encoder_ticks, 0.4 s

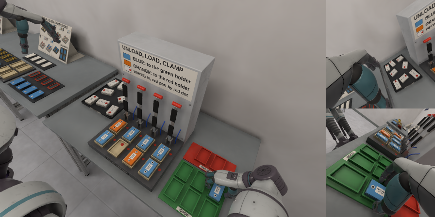R joints -5 103 32 75 139 -88 -100, 622 -652 2, 0 0 -100, 1 100 0, 63, tips 21 17 153, 29 99 154, 5 100 154. L joints 155 57 -57 112 95 -115 55, 556 271 441, 0 0 -100, -100 0 0, 119, tips 21 14 152, 30 -130 154, 6 -130 154. Torso joints 255. Base. Camera 224 -557 795, 62 35 -70, 54 -84 6
1992,3221,2414,2902,3628,1047,905,63,21,17,153,29,99,154,5,100,154,3816,2695,1398,3320,3129,736,2670,119,21,14,152,30,-130,154,6,-130,154,255,0,0,2048

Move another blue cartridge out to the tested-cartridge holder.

2052,3203,2421,2953,3604,1029,971,63,21,16,153,29,99,154,5,99,154,3816,2696,1398,3321,3130,736,2670,119,21,14,152,30,-130,154,6,-130,154,255,0,0,2048
